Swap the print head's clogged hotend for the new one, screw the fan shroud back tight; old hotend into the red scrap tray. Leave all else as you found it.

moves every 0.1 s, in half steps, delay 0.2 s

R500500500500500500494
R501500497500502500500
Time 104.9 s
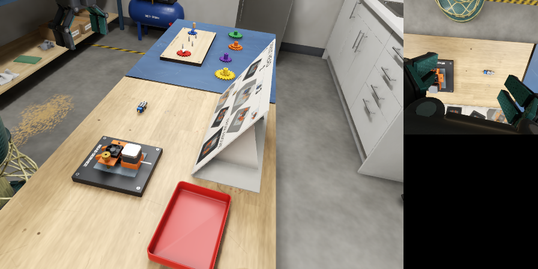C540 R427569425500600500542500591112e382530315

R503502495500508500488
R503502491500512500500
R504504486500516500494
R507506483500522500500
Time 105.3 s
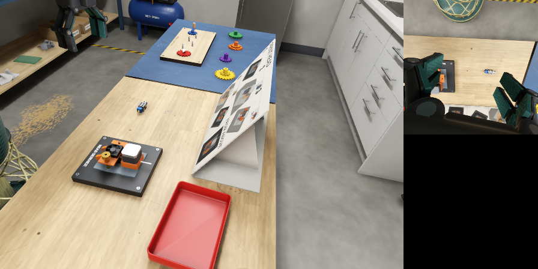C540 R428569424500600500546500589100e381530315

R508506478500526500494
R508508474500530500500
R509508472500534500495
R511508471500536500500
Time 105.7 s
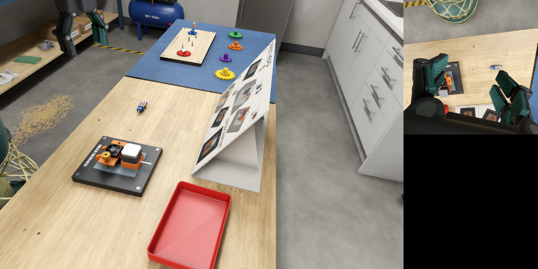C540 R429570420500600500560500580087e379529312

R513510470500538500494
R513510468500538500500
R513510470500538500494
R511510471500538500500
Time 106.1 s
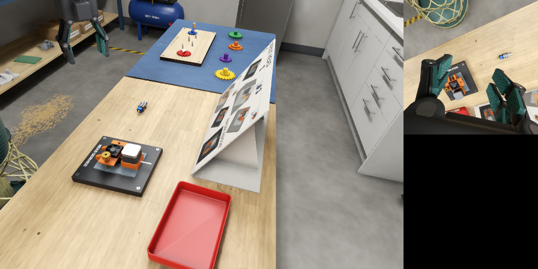C540 R432573413500600500581500559075e375527308

R511510471500536500494
R511510469499536498500
R511510471499538498495
R511510471500538500500
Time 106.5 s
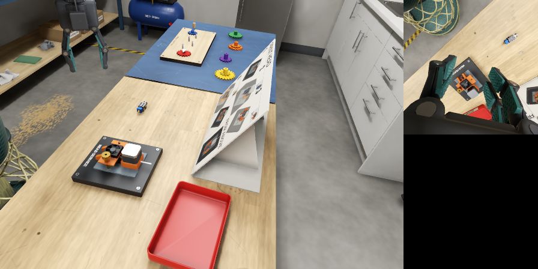C540 R434575406500600500594500534062e371525304

R511510471500536500494
R513510468500536500500
R513508468500538500494
R513510470500538500500
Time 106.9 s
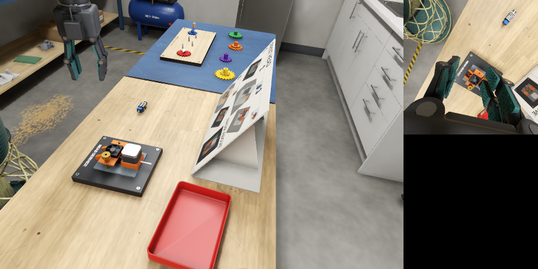C540 R437578399500600500600500506051e367523301

R512510473500538500494
R512510473498536501500
R511510471498536501500
R511510471500538500500
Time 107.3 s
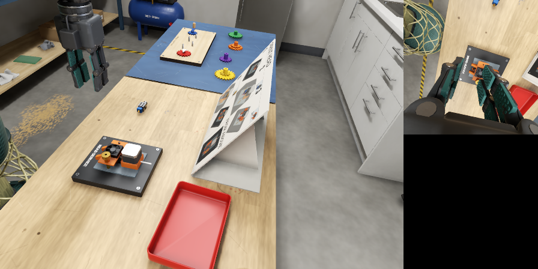C540 R439580393500600500597500476038e364521299

R513508468499538498500
R513508468499536498500
R511508471500536500500
R511512471500538500500
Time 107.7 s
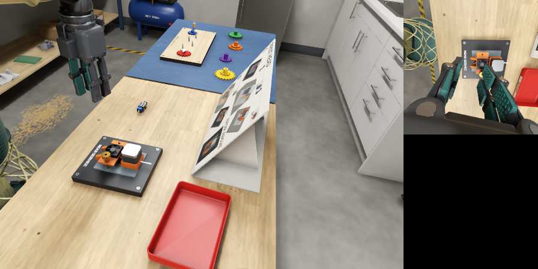C540 R442582386500600500586500450038e361519298

R511514471500538500500
R511514471500538500500
R511514471500538500500
R510516473499536498500e487486504
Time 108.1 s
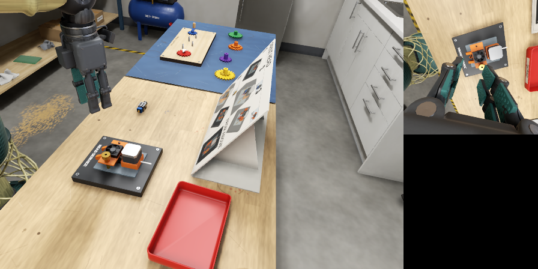C540 R444585379500600500568500427038e358518297

R511518475499536498500
R508522478500538500500
R506526481500538500500
R507528483498536501500
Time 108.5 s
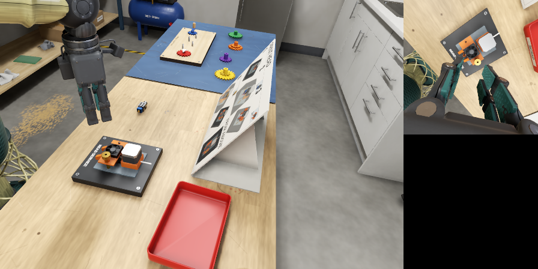C540 R447589373500600500545500410038e355516297

R506528487498536501500
R505532490500538500500
R503534491499538498500
R502530493499534498500
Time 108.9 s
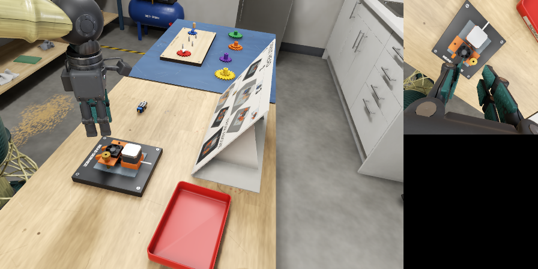C540 R448595370499600500517500401038e355514298

R501526497500530500500
R499524498500526500500
R500520500500522500500
R498514501500518500500
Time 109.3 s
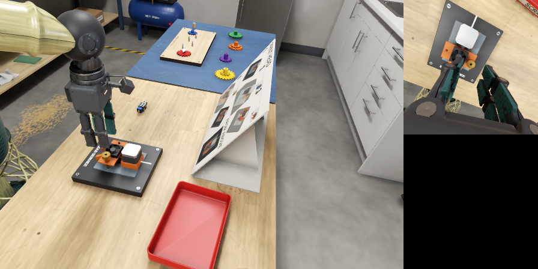C540 R449602368500600500492500400038e354513300

R499510503500514500500
R501506502500508500500
hold
hold
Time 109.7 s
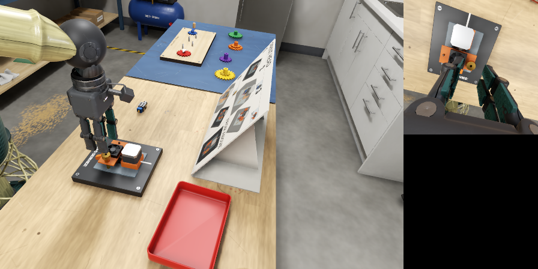C540 R448605368500600500479500402038e355512302

R498500501500500500495
R498502501
R500506500
R500510500
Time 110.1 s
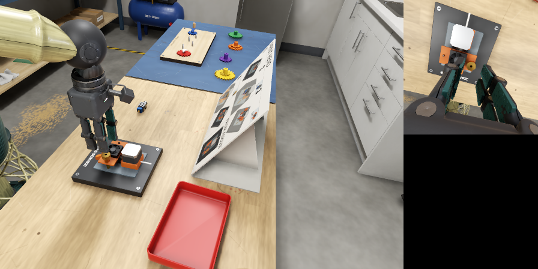C540 R448605368500600500478500402033e355512302

R501514502
R501518502
R502520499
R501518497
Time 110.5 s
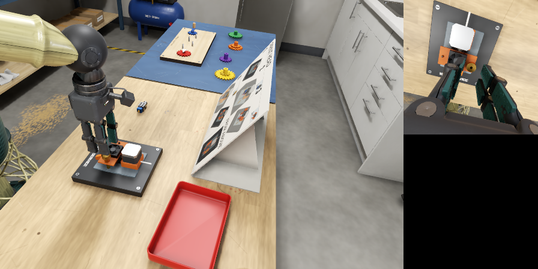C540 R448608369500600500479500402033e355512302

R500518500
R500518500
R501518502
R501518502
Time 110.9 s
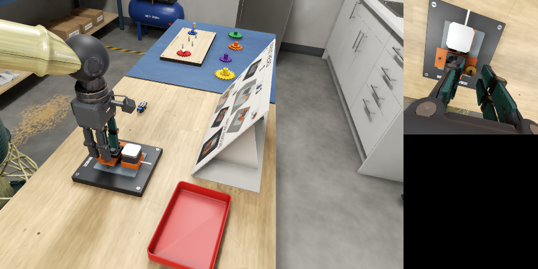C540 R449612368500600500479500402033e357514302

R500514500500498500500
R500510500
R498508501
hold
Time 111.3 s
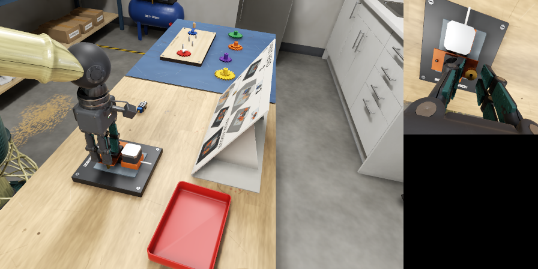C540 R449616368500600500479500402033e358515302

hold
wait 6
R500500500502500499495
hold
hold
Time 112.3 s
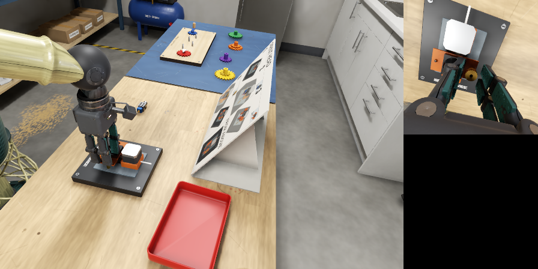C540 R449617368500600500479500402033e359515302

R502498499499500498500
hold
R500500500
hold
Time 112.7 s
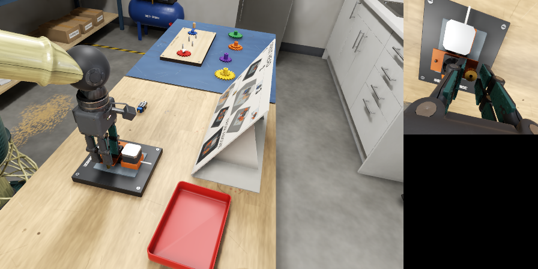C540 R449617368500600500479501402028e358515301

hold
R498500501500500500472
hold
hold
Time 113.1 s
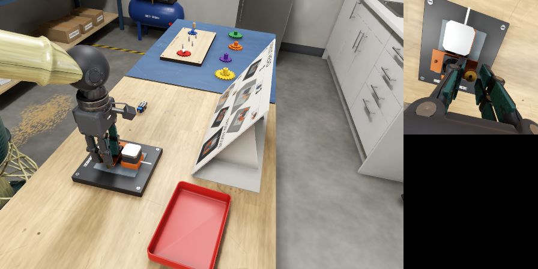C540 R449617368501600500479501402028e358515301

hold
hold
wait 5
R500498500500490500500
R500498500500474500500
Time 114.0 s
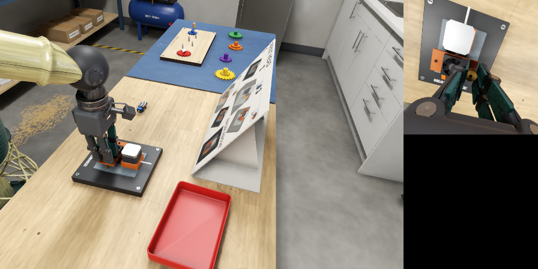C540 R449617368501600500479501402017e358515301

R500498500500464500500
R500498500500460500500
R500498500500458500500
R500498500500460500500
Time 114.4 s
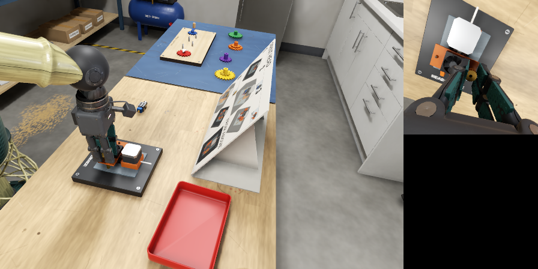C540 R449617368501600501496501400017e359517299

R500498500500460500500
R500498500500460500500
R500498500500460500500
R500498500500460500500
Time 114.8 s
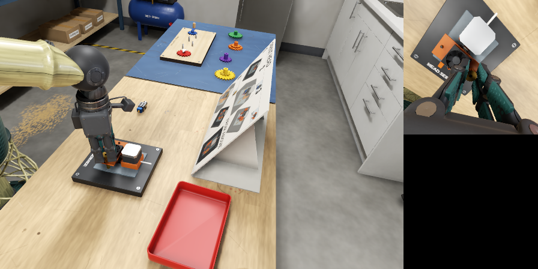C540 R449617368500600501527501404017e361522294

R500498500500460500500
R500498500500460500500
R500498500499460498500
R500498500499464498500
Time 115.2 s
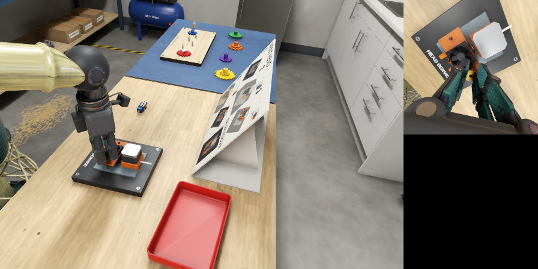C540 R449617368500600501555501417017e363527290

R500498500500478500500
hold
hold
R500498500500494500500
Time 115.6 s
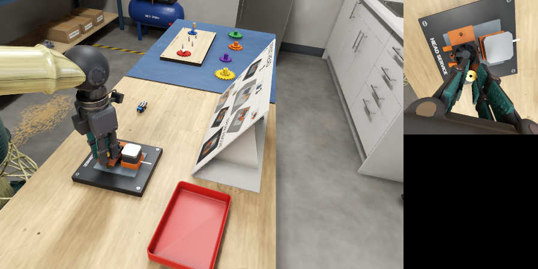C540 R449617368500600501574500433017e364531287

R500498500500462500500
R500498500500428500500
R500498500499414498500
R500498500499410498500
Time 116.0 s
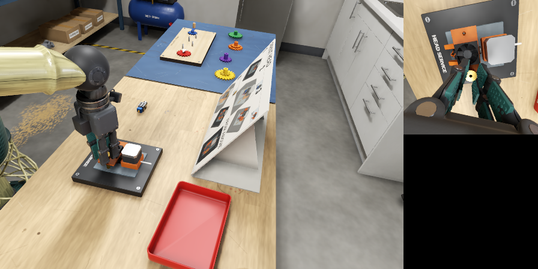C540 R449617368500600501582500443017e364532286

R501498502500410500500
R500498500500410500500
R500498500499410498500
R500498500499410498500
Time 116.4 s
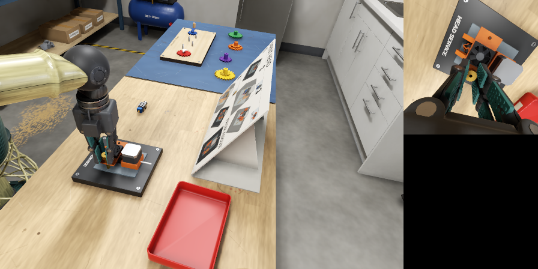C540 R449617368500600500600500507017e368541281

R498498501500412500500
R498498501500412500500
R498498501500410500500
R498498501500410500500
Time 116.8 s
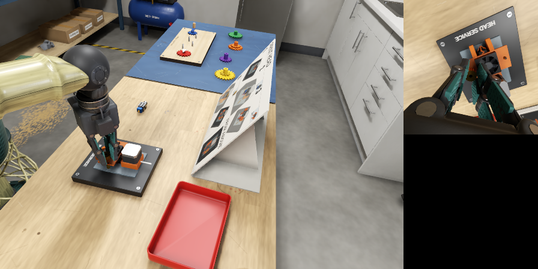C540 R449617368500600500572500569017e370550277

R498498501500410500500
R500498500499410498500
R501498502499410498500
R500498500500414500500
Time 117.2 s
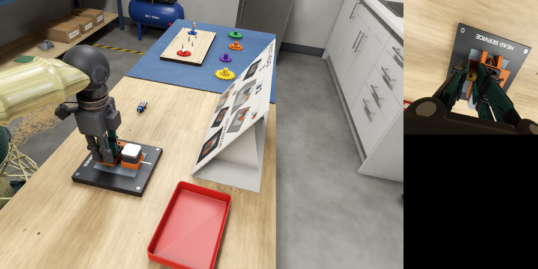C540 R449617368500600500512500599017e373557274

R500498500500442500500
R498498501500478500500
R498500501500496500500
hold
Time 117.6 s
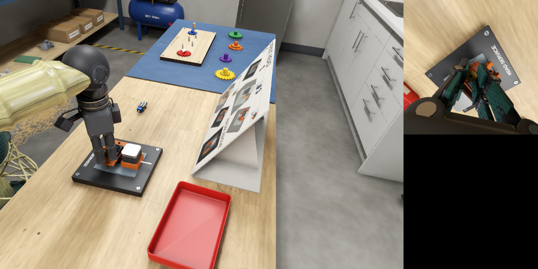C540 R449616368500600500455500589017e375563273

hold
R500496500
hold
R500494500
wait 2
R500500500500500500514
R500500500500500500511
hold
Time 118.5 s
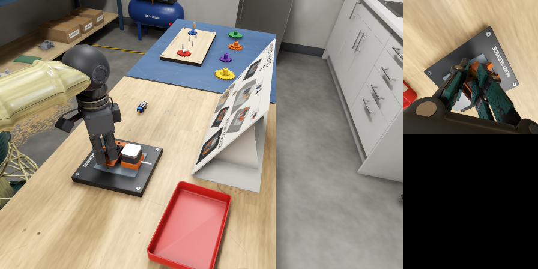C540 R449616368500600500453500588017e375563273

hold
hold
hold
R499500503500514500500
R499498503500550500500
